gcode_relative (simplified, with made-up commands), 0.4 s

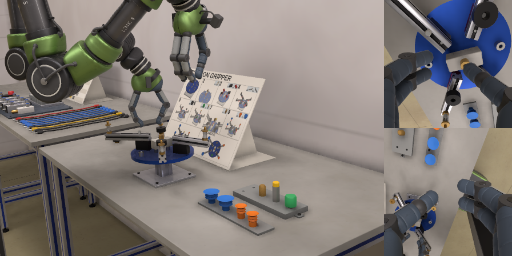R 423 -347 346, 0 1 -100, -82 -57 0, 23, tips 0 -20 145, 12 20 147, -12 20 146. L 394 -20 174, -1 -1 -100, 99 -12 -1, 36, tips 0 27 145, 12 -26 147, -12 -27 147. Base. Camera 76 -1347 490, 31 92 -25, 94 -33 -5

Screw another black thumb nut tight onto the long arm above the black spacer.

T1 G91 G1 X0.0 Y0.6 Z0.2 A0.0 B0.0 C0.0 S23.1
T2 G91 G1 X-5.0 Y93.2 Z-7.4 A0.3 B-0.3 C30.3 S36.7
